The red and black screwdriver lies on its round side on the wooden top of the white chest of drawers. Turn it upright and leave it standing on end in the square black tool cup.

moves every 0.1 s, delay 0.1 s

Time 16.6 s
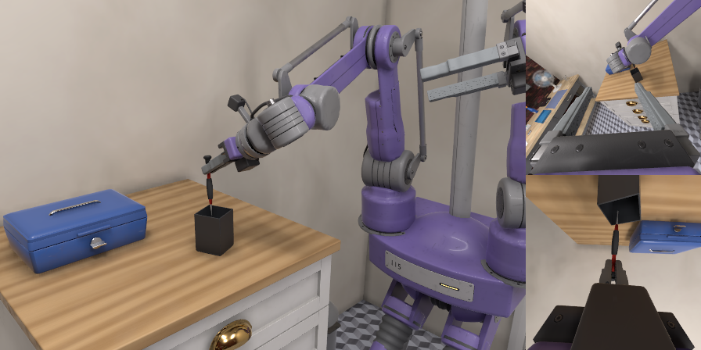C518 R471573483440552560427494432006e565509526 L559518423411531532544543579080e644505502

R500527500
R500520500
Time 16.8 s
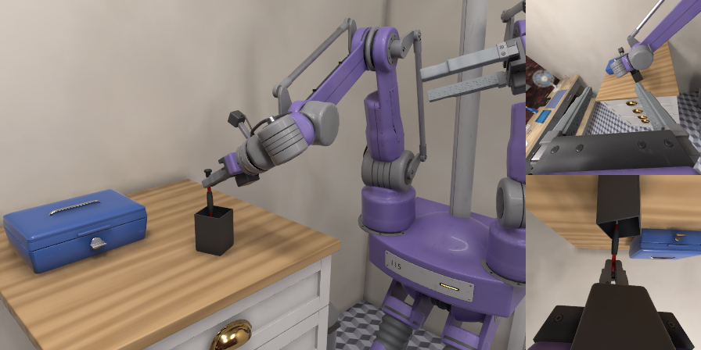C518 R471580483440553560427494432006e564510524 L559518423411531532544543579080e644505502

R500513500
R500509499
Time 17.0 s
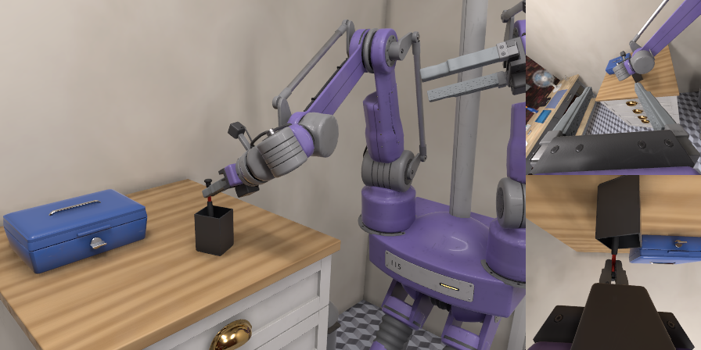C518 R471584483440553560427494432006e563510523 L559518423411531532544543579080e644505502

R500505499
R501503500
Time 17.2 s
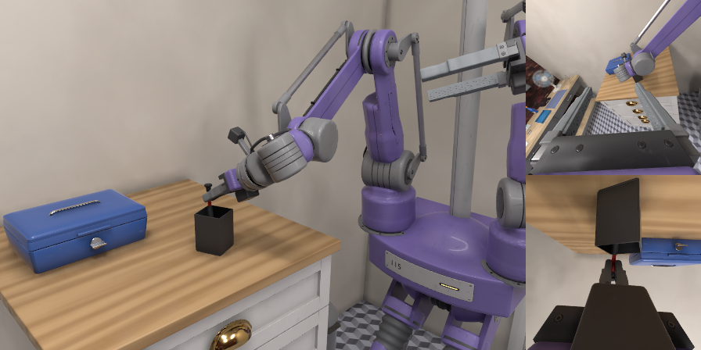C518 R470585483440553560427494432006e563511522 L559518423411531532544543579080e644505502

R501501500500500501500
hold
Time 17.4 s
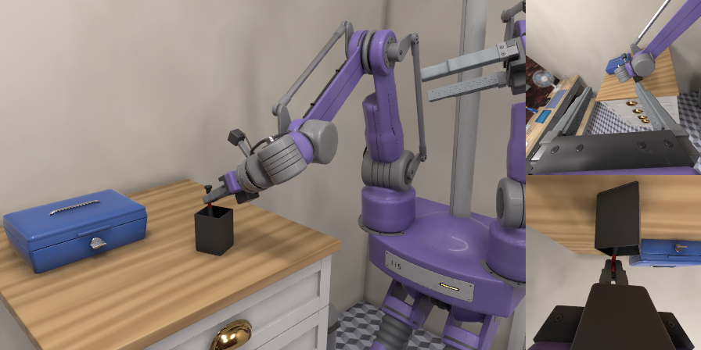C518 R471586483440553560427494432006e563511522 L559518423411531532544543579080e644505502

hold
R499500501500500500526
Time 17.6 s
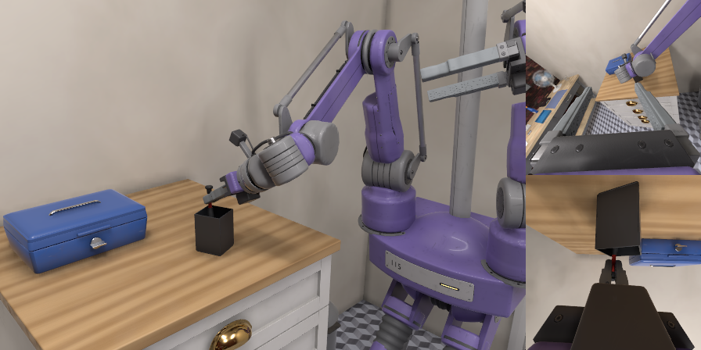C518 R471586483439552560427494432006e563511522 L559518423411531532544543579080e644505502

hold
hold
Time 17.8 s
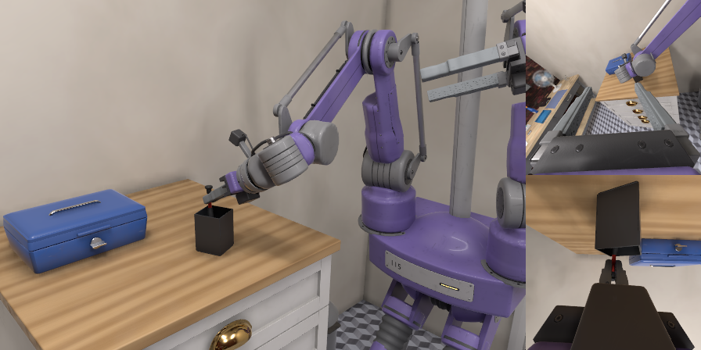C518 R471586483439552560427494432007e563511522 L559518423411531532544543579080e644505502

hold
hold
